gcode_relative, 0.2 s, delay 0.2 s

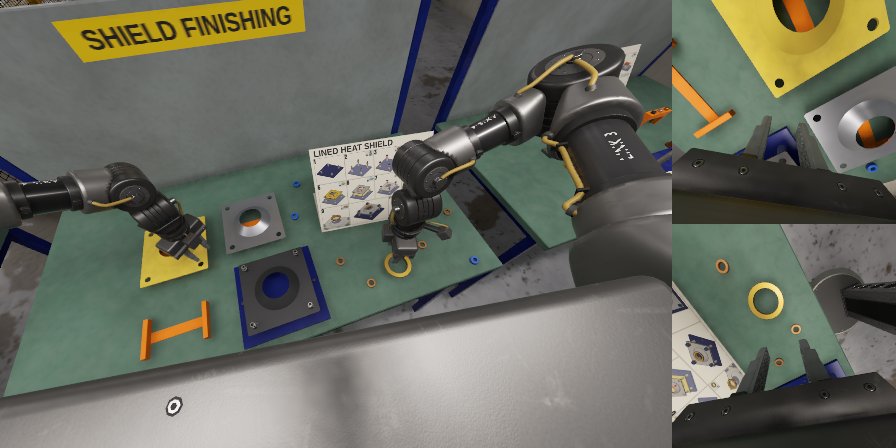R 365 -212 193, 0 0 -100, -98 18 0, 42. L 492 336 123, 0 0 -100, 82 -58 0, 35. Base. Head -10 58. Camera 118 -11 773, 52 -9 -85, -17 -98 0

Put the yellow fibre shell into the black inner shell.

T2 G91 G1 X23.4 Y38.3 Z0.0
